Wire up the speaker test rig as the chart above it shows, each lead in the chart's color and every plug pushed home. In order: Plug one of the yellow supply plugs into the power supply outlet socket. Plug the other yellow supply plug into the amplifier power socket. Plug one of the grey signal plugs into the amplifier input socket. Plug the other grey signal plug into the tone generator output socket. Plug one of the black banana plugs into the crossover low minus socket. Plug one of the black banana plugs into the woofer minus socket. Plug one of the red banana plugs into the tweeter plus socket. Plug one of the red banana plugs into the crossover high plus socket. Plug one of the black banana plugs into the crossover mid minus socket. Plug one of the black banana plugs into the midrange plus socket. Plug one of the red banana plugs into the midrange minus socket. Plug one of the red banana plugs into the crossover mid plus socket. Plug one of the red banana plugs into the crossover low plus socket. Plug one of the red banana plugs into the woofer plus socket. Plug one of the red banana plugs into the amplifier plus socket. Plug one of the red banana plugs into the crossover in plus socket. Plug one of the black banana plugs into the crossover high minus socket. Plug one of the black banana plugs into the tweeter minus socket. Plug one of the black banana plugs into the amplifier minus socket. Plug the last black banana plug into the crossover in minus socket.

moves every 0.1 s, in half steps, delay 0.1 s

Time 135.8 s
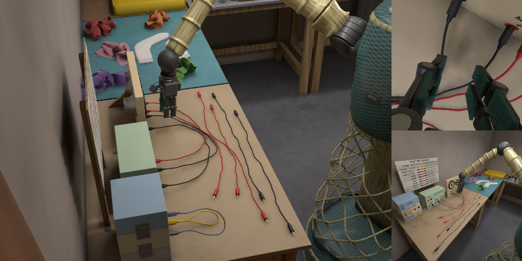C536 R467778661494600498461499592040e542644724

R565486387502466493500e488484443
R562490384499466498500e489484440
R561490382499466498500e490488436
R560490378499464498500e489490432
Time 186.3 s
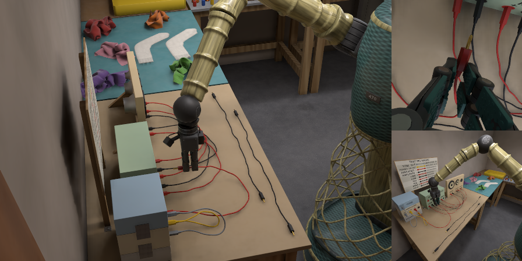C536 R489767561501600501485499599013e540640644

R469500483
R483500493
hold
hold
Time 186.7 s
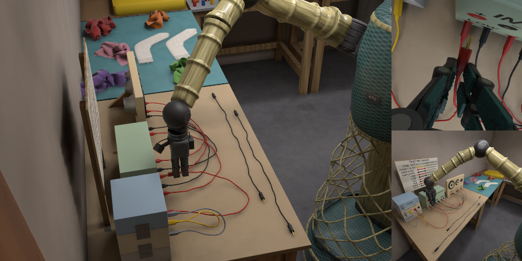C536 R482768556500600501479500598013e538645641

hold
hold
hold
R503498501
hold
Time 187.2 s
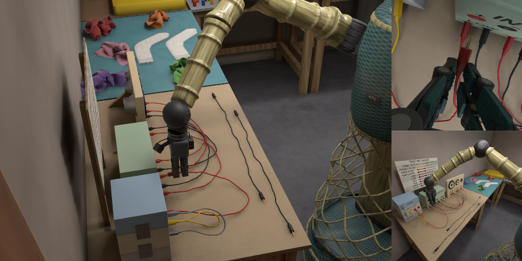C536 R482768556500600500479500598013e538645641

hold
hold
R493502498499498498500
R484504497
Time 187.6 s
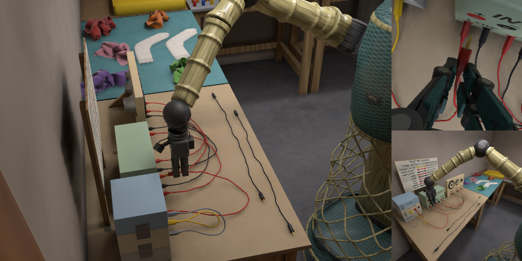C536 R482768557500600500479500598013e538645641

R480504496
R482502495
R484498495
R488498495
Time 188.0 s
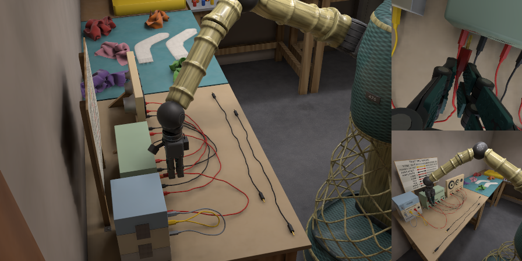C536 R478768556501600500479500598013e536648641

R489498497
R491498499
R496498499
hold
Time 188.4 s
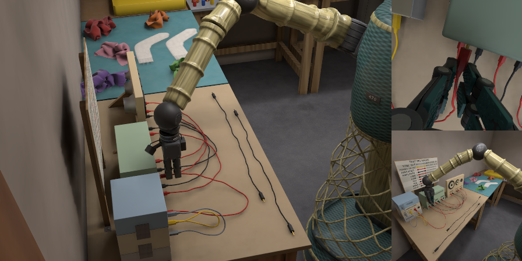C536 R476768555501600500478500598013e536650640

hold
R491500499
R487500498499500504500
R484500497
R484498497
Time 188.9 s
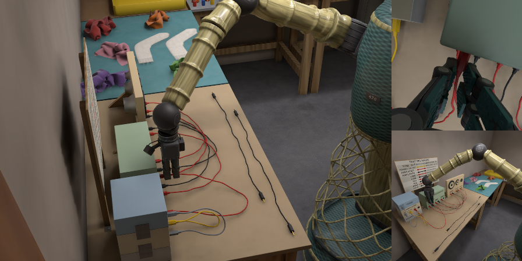C536 R474768555500600500478500598013e536650639

R482498495499500504500
R480498496
R485498499
hold
